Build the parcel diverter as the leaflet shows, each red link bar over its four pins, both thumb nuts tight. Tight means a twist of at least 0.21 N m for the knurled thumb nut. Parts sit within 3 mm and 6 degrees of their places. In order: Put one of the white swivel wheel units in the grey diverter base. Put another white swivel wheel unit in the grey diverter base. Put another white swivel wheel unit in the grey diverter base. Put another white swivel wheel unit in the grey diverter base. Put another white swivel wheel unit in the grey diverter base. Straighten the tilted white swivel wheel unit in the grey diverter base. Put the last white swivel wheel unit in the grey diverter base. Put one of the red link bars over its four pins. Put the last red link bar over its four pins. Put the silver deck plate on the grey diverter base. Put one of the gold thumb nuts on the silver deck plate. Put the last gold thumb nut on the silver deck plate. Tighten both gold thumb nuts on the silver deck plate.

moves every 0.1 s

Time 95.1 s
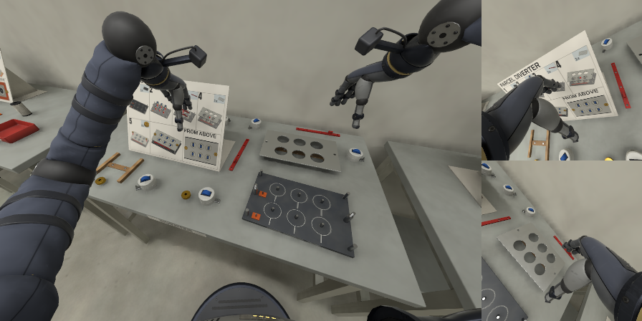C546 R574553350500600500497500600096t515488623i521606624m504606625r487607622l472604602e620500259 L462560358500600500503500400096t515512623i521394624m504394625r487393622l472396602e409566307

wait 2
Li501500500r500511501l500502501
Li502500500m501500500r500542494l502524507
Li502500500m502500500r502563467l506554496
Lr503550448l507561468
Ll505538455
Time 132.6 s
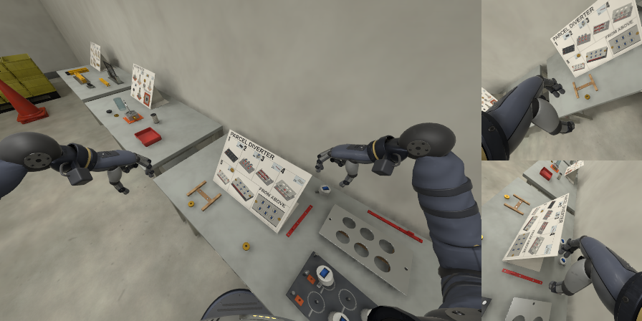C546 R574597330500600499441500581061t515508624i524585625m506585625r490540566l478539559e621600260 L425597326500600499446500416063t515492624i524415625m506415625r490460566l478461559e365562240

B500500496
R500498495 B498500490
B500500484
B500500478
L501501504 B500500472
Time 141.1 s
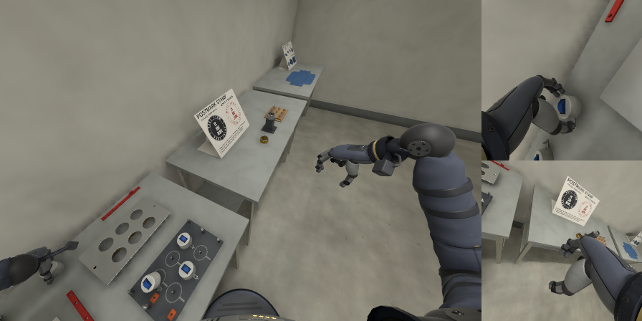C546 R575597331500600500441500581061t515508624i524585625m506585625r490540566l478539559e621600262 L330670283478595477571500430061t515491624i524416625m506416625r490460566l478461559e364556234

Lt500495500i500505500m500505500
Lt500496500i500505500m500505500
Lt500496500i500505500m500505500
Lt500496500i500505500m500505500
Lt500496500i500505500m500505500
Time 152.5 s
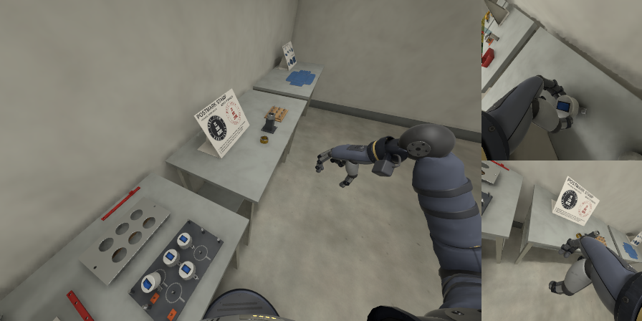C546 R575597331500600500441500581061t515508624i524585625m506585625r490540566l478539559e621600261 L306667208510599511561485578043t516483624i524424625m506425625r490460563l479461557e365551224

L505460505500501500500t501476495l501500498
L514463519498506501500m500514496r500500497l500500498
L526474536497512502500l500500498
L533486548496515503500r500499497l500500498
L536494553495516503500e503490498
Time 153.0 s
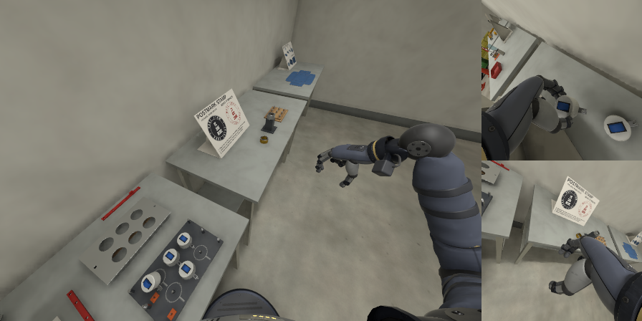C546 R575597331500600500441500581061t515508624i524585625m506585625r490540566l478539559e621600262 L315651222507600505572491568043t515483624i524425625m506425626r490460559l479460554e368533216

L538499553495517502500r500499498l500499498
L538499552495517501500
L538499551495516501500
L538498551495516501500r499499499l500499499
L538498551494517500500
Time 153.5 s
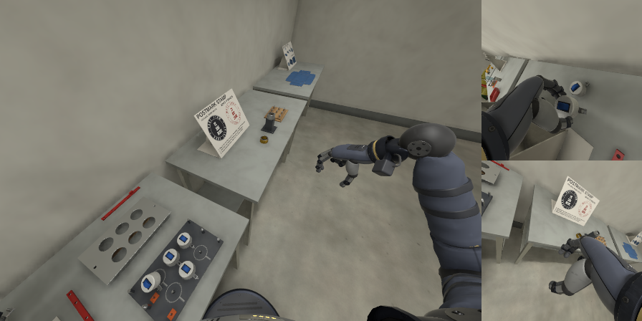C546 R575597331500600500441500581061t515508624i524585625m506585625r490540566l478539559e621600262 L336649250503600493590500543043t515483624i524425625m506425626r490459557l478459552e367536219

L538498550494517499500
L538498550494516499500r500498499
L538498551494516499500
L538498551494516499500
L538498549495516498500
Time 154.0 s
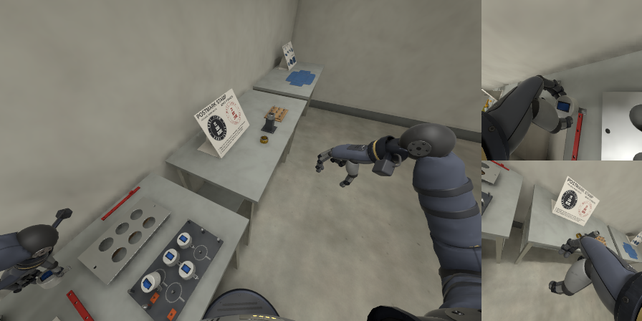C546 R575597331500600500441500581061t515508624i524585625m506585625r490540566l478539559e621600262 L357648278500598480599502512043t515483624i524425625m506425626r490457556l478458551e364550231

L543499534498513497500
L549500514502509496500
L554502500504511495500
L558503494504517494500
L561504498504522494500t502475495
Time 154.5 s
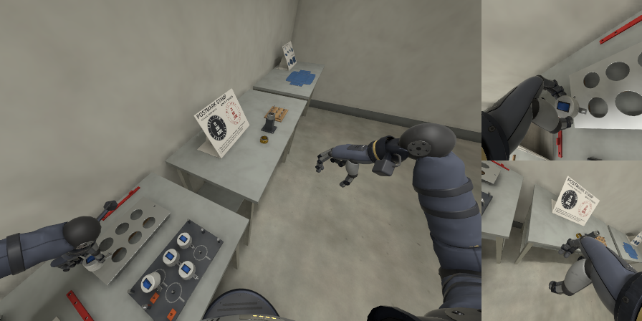C546 R575597331500600500441500581061t515508624i524585625m506585625r490540566l478539559e621600262 L385648286503598482599495486043t515483624i524425625m506426626r490457556l478458551e364558238

L561504506503525494500
L561504510501527495500e505525522
L561503511501528495500e509527527
L561501511502528495500
L562501510501528495500
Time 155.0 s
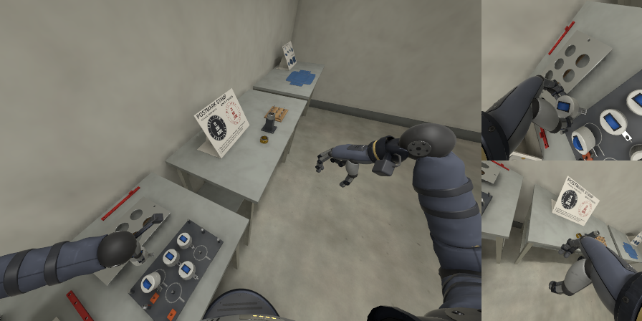C546 R575597331500600500441500581061t515508624i524585625m506585625r490540566l478539559e621600261 L419650290503599484578488439043t515483624i524425625m506426626r490457556l478458551e368573250

L562502510501528496500
L561502510502528496500e522530532
L560502510502528495500e524525532
L559502511501527495500e525523531
L549510509501523496500e524520524
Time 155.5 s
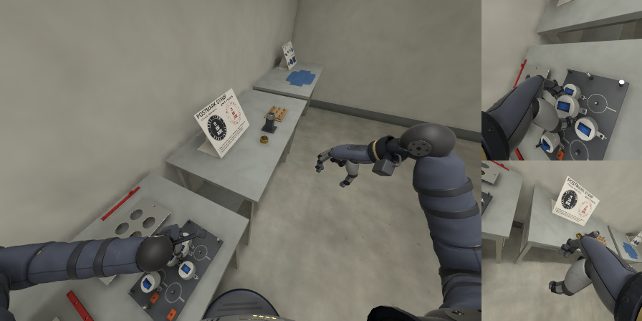C546 R575597331500600500441500581061t515508624i524585625m506585625r490540566l478539559e621600262 L453651296503599485535485407043t515483624i524425625m506426626r490457556l478458551e381589268

L536520505501517497500e519516515
L520523502501509498500
L507521500500503499500
L501513499
L499505500
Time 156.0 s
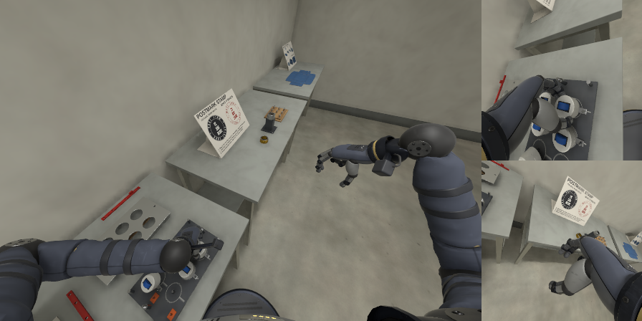C546 R575597331500600500441500581061t515508624i524585625m506585625r490540566l478539559e621600262 L464661297503599485518485403043t515483624i524425625m506426626r490457556l478458551e387596272

hold
hold
L499502499502501501500t503475494m499513496
L499505499504501501500
L500507499
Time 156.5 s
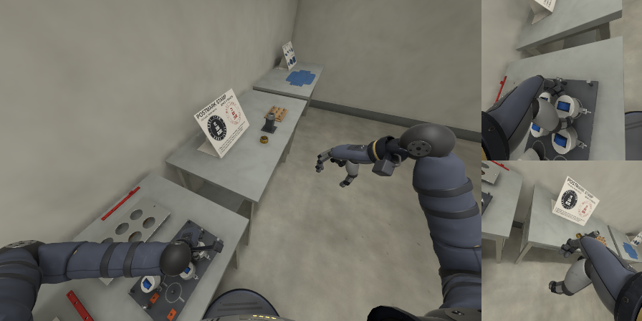C546 R575597331500600500441500581061t515508624i524585625m506585625r490540566l478539559e621600262 L463663297502599488517488402043t516483624i524425625m506426626r490457556l478458551e387596271

L500508499
L500508500
L500508500
hold
L500501500
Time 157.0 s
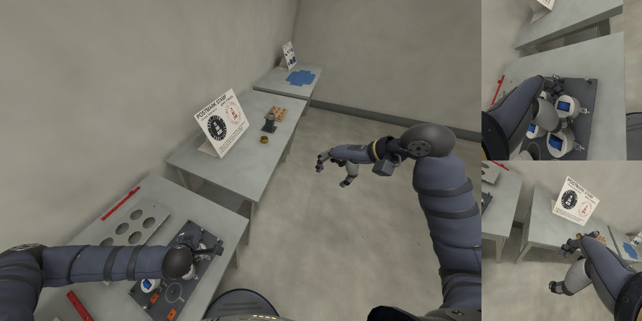C546 R575597331500600500441500581061t515508624i524585625m506585625r490540566l478539559e621600262 L463667297502599488518488402043t517483624i524424625m506426626r490457556l478458551e388598270

hold
hold
L500500500500502500500
L500500500500504500500t500481496i499510498m500510497
Lt500494499i500503499m500503499
L500500500t500501500i500499500m500499500
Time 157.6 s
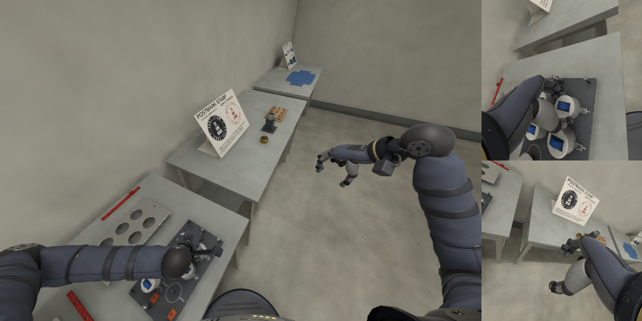C546 R575597331500600500441500581061t515508624i524585625m506585625r490540566l478539559e621600262 L463667297501599488514488402044t516484624i524424625m506426626r490457556l478458551e387597270

Lt500502500i500498500m500498500
Lt500503500i500497500m500497500
Lt500503500i500496500m500496500
Lt500507500i500492500m500491500r500502504l501502502
Lt499505500i500494500r500501503l501503503
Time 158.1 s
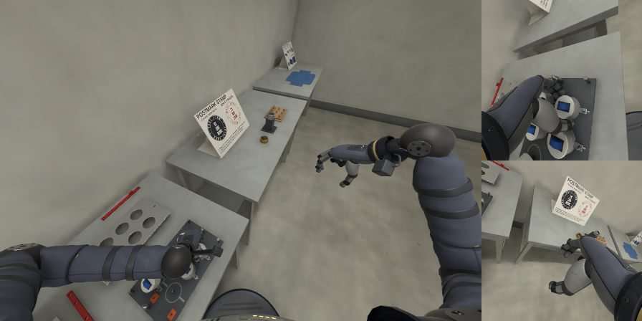C546 R575597331500600500441500581061t515508624i524585625m506585625r490540566l478539559e621600262 L463667297501599488514488402058t516490624i524417625m506417626r490458558l478460552e387597270

Lr500502507l500502505
Lm501499500r500501504
L500498500r500500504l500500502
L500490500r500500502l501500502
L500480500r500500502
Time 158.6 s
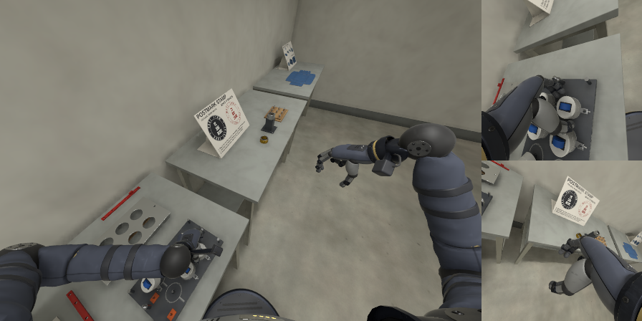C546 R575597331500600500441500581061t515508624i524585625m506585625r490540566l478539559e621600262 L463665297501599488514488402062t515492624i524415625m507415626r490459563l478461557e387597270

L500468500r500500502l501500502e496489507
L498461499501503500500m500499500r500500502l500500502e492483506
L491469494503515498500r500501501
L483482488504527496500i500499500r500501501
L479492484505533496500
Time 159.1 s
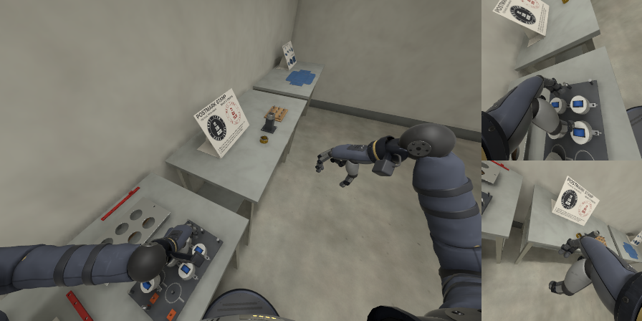C546 R575597331500600500441500581061t515508624i524585625m506585625r490540566l478539559e621600261 L458649294502600492486493401063t515492624i524414625m507414626r490460566l478461559e376584265

L478496483507534496500t500501500
L478498484507534496500
L481499486506532496500
L489500491504520497500
L496501497e498495488
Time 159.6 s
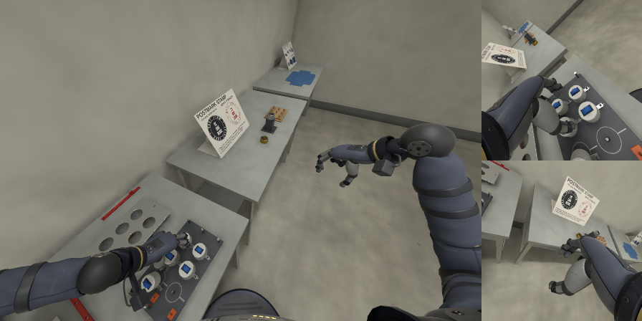C546 R575597331500600500441500581061t515508624i524585625m506585625r490540566l478539559e621600262 L450648288506600501440504420064t515493624i524414625m507414626r490460566l478461560e365564243

L499501500500501500500e500504493
L499501500e500504494
Le500504494
hold
Le500504494
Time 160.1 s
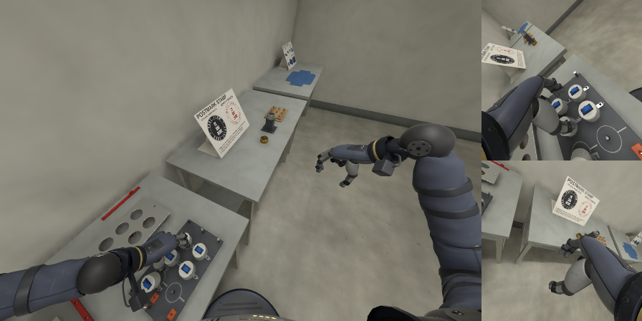C546 R575597331500600500441500581061t515508624i524585625m506585625r490540566l478539559e621600262 L449648288506600501440504420064t515493624i524414625m507414626r490460566l478461560e365565240

hold
Le501506493
hold
Le501505493
hold
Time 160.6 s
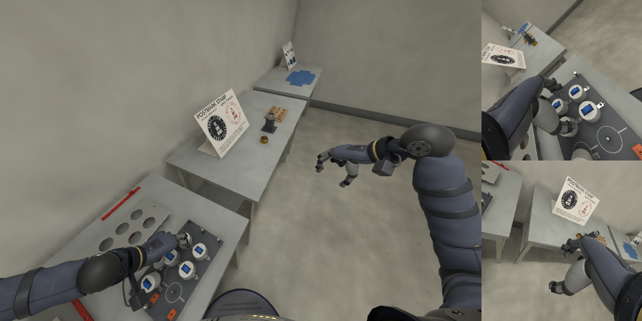C546 R575597331500600500441500581061t515508624i524585625m506585625r490540566l478539559e621600262 L449648288506600501440504420064t515493624i524414625m507414626r490460566l478461560e365568237

Le501506492
Le501508490
Le501507490
Le502507491
Le503509490
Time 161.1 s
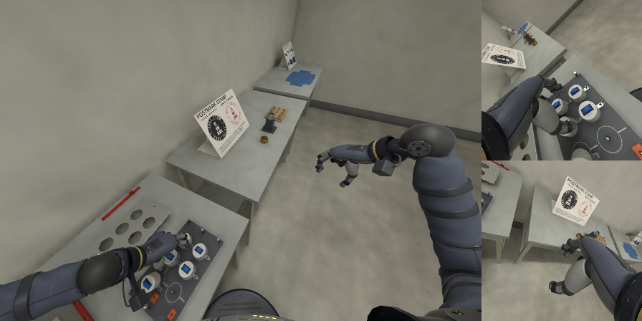C546 R575597331500600500441500581061t515508624i524585625m506585625r490540566l478539559e621600262 L449648288506600501440504420064t515493624i524414625m507414626r490460566l478461560e366572232

Le503510488
Le504511487
L496500497502506499500i500499500m500499500e499493494
L487501490505520498500e490458510
L477502483507530497500
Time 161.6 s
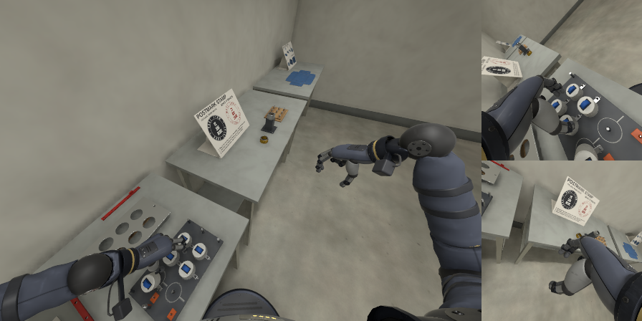C545 R575597331500600500441500581061t515508624i524585625m506585625r490540566l478539559e621600262 L447648286507600503430508429065t515493624i524413625m507413626r490460566l478461560e365567230

L469503478509532496500
L466502475511532497500
L465500471511533499500
L467501471509531500500
L472506474508526501500
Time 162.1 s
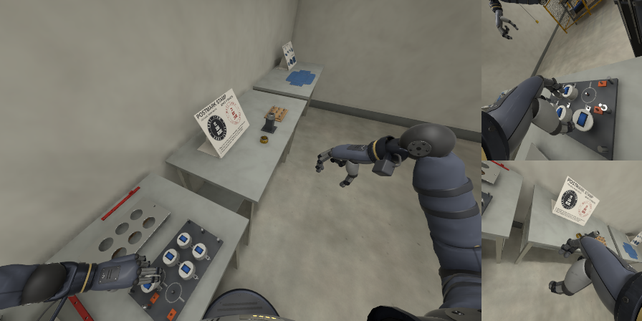C546 R575597331500600500441500581061t515508624i524585625m506585625r490540566l478539559e621600262 L428649272517597516402519490065t515493624i524413625m507413626r490460566l478461560e366537246

L479512481506519502500
L488516489503510501500
L495514495501504501500
L498507499
hold
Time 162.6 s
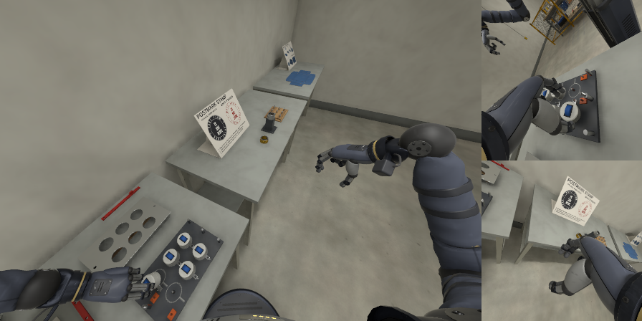C546 R575597331500600500441500581061t515508624i524585625m506585625r490540566l478539559e621600262 L424655268518597518402518505065t515493624i524413625m507413626r490460566l478461560e366540247

L501500500500500500500
hold
L501503501
L502509505
L504514507
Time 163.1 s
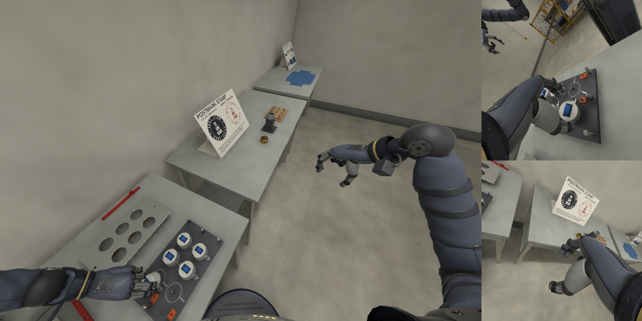C546 R575597331500600500441500581061t515508624i524585625m506585625r490540566l478539559e621600262 L424658269518597518402518505065t515493624i524413625m507413626r490460566l478461560e365542247

L505516507e496524489
L503513507500500499500e495527475
L501509506e497531458
L501510505t500497500i500503500m500503500e501536452
L501509502500500501500t500494500i500505500m500505500e503527469
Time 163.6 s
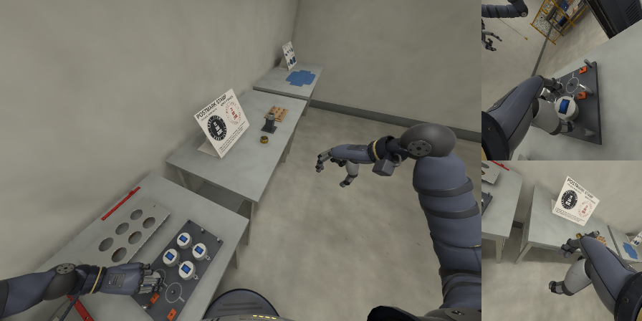C545 R575597331500600500441500581061t515508624i524585625m506585625r490540566l478539559e621600262 L426665272519596518402519505062t515492624i524415625m507415626r490460566l478461560e364559231

L501504501i500505500m500505500e502511489
Lt500495500i500505500m500505500
L501500501t500496500i500505500m500505500
Lt500496500i500505500m500506500
Lt500496500i500505500m500506500
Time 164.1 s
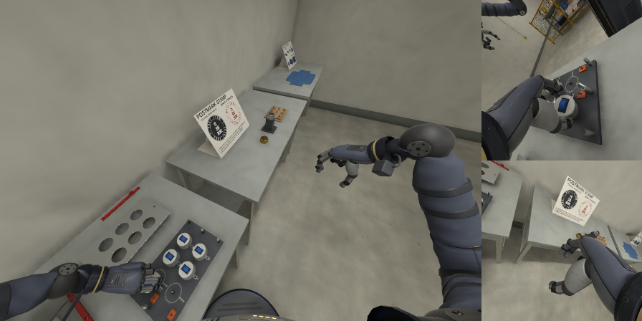C546 R575597331500600500441500581061t515508624i524585625m506585625r490540566l478539559e621600261 L426665272519597518402518505047t515485624i524423625m507423626r490460566l478461560e364562228

Lt500496500i500505500m500506500
Lt500499500i499501500m500502499
L500500500t500489498i499504499m500505498r500500498l500500499
Lt501479496i499508498m499508497r500500497l501500497
L501495501498499501500t502474495i499511498m499511497r500500497
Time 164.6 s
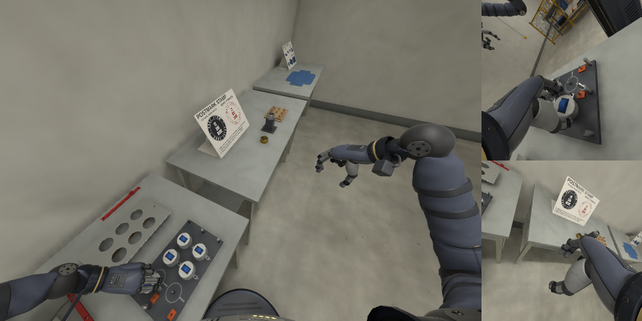C546 R575597331500600500441500581061t515508624i524585625m506585625r490540566l478539559e621600261 L426665272519597518402518505044t515483624i524424625m506425625r490460564l479461558e364562228

L502489502496499501500t502476495r500500497l501499497
L503489504492498502500t502475495i499513498m500513497r500500497l501499497
L503494507487496503500r500500497
L503498508485495504500m500513496r500500497l500500498
L503499509482494506500
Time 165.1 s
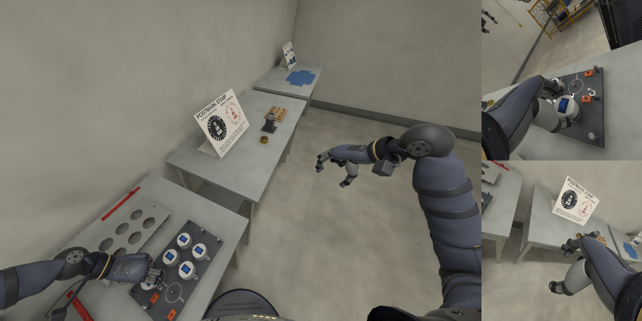C546 R575597331500600500441500581061t515508624i524585625m506585625r490540566l478539559e621600262 L427662275512599498401512496042t515483624i524425625m506426625r490460560l479460554e365563229

L504499510480493508500r500499497l500500498
L504499510483494507500
L503499508488496505500
L502499504493498503500t501475494r499499499l500499499
hold
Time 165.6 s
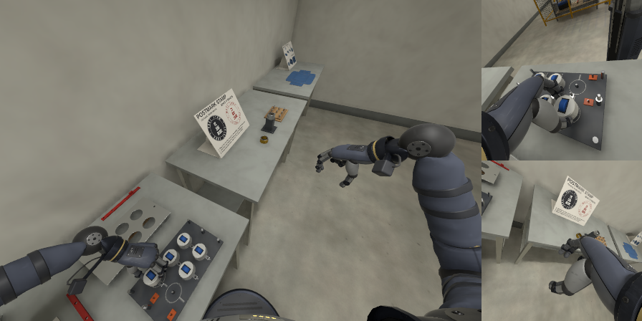C546 R575597331500600500441500581061t515508624i524585625m506585625r490540566l478539559e621600261 L428661277503597475401500487042t515483624i524425625m506426625r490459557l479460552e368577230

hold
L500500499t502475494r500499499l500499499
hold
L500502500502500500500
L500506500504499499500
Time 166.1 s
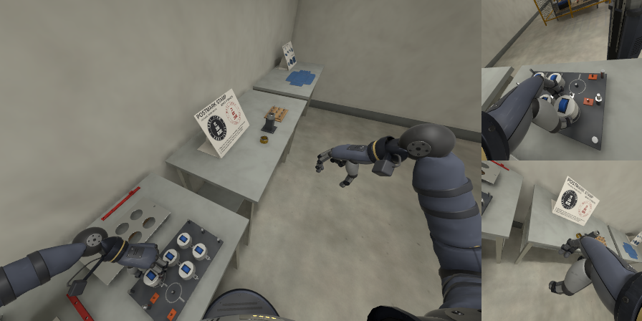C546 R575597331500600500441500581061t515508624i524585625m506585625r490540566l478539559e621600261 L428662277504597477401500486042t515483624i524425625m506426625r490458556l478458551e368577230

L500508500504499498500
L500509500502499499500
L500509500
L500509500
L500507500
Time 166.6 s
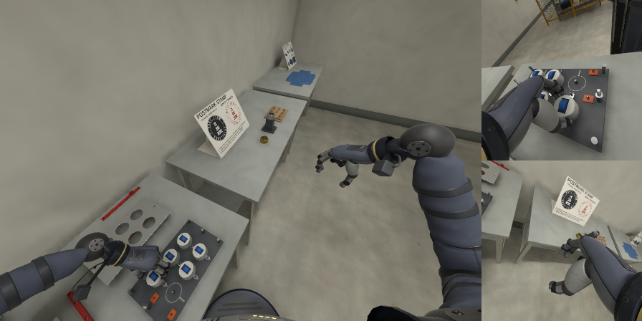C546 R575597331500600500441500581061t515508624i524585625m506585625r490540566l478539559e621600261 L429667278505598480401502485042t515483624i524425625m506426625r490458556l478458551e369580229

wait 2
Lt502481496i499509498m500509497r500499500
Lt501494499i500503499m500503499r500499500
Lt500501500i500499500m500499500r500501500
Lt500502500i500498500m500498500r500501500
Lt500503500i500497500m500497500
Lt500504500i500496500m500496500
Lt500508500i500492500m500491500r500500503l501502502
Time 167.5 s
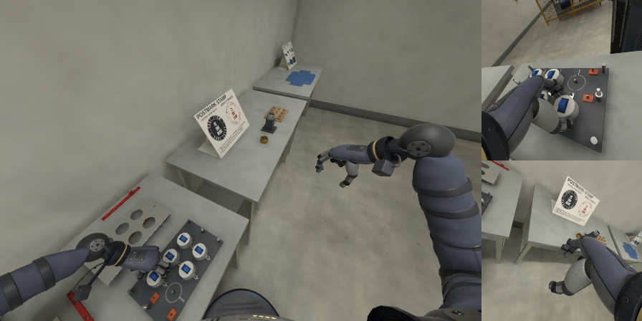C546 R575597331500600500441500581061t515508624i524585625m506585625r490540566l478539559e621600262 L428668278505598480401502485050t515487624i524421625m506422625r490458556l478458551e369580229

Lt500506500r500501504l501502505
Lt500503500r500501507l500501504
Ll500501503
L500499500r500501504l500500503
L500491500r500500502l500500503
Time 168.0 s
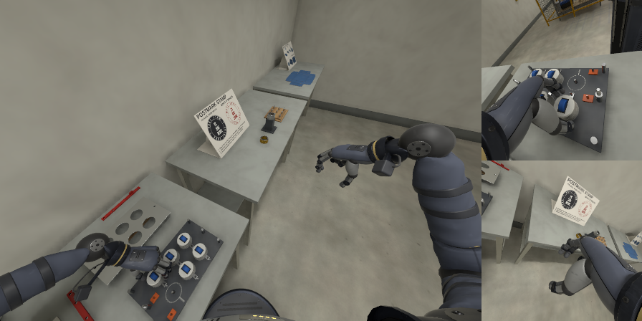C546 R575597331500600500441500581061t515508624i524585625m506585625r490540566l478539559e621600262 L428667278505598480401502485063t515492624i524415625m506415625r490460564l478461556e369580229

L500481500r500500502l500500503
L498472501501497501500
L496467502501493502500
L494470504502484503500
L492476506504475504500
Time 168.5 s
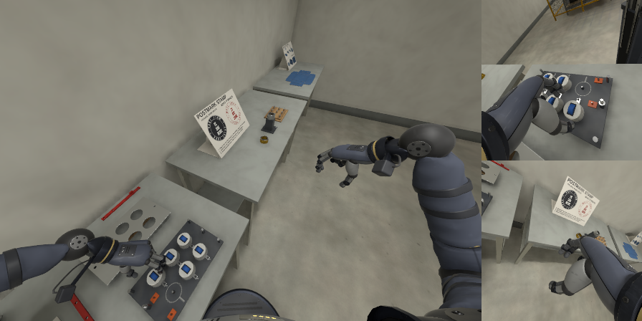C546 R575597331500600500441500581061t515508624i524585625m506585625r490540566l478539559e621600262 L427654278505598482403500477063t515492624i524414625m506415625r490460566l478461559e364557234

L489480508505470506500
L486481509505468506500
L485481508506469505500
L486481506506470504500
L488483505505473503500
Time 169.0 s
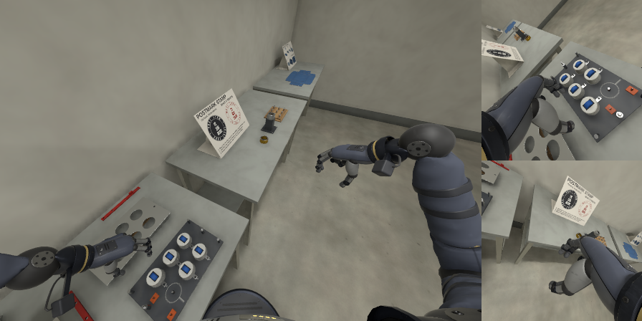C546 R575597331500600500441500581061t515508624i524585625m506585625r490540566l478539559e621600262 L420642283502600494435497424063t515492624i524414625m506415625r490460566l478461559e368527242

L490486505504478502500e508480504
L493490504503484502500e506486504
L496493503502489501500e503493501
L497496502502494501500
hold
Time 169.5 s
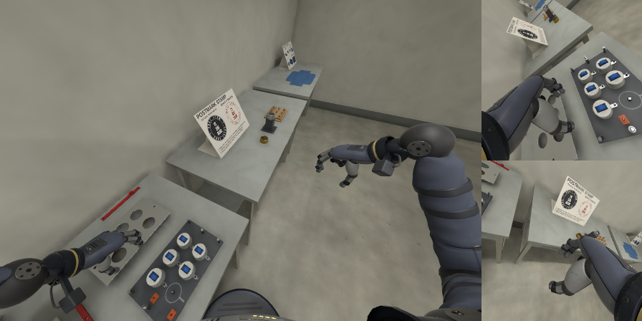C546 R575597331500600500441500581061t515508624i524585625m506585625r490540566l478539559e621600261 L416637285500600500459500409063t515492624i524414625m506415625r490460566l478461559e370520243

L500500499500500500500
L500500500
hold
B500500502
B500500506
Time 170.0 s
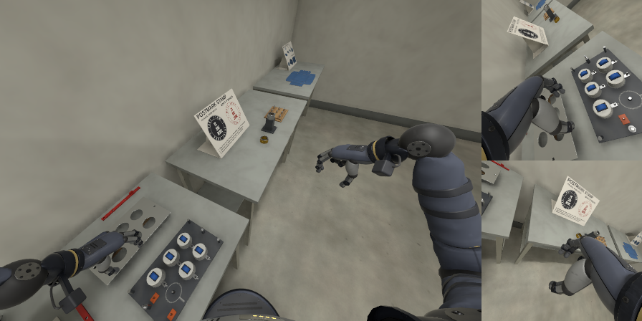C546 R575597331500600500441500581061t515508624i524585625m506585625r490540566l478539559e621600261 L416637285500600500459500409063t515492624i524414625m506415625r490460566l478461559e370520243

B500500512
B500500518
R499500500 B500500523
B500500528
R499500501 B500500533
